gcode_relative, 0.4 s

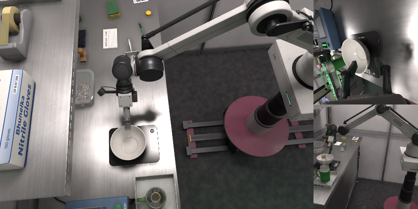R 871 153 1001, 5 58 -81, 6 -81 -58, 55. Base. Camera 768 484 1964, -2 -39 -92, -100 9 -1

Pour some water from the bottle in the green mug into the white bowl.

G91 G1 X-29.5 Y38.9 Z25.8 A-1.2 B-15.1 C4.4 S71.5
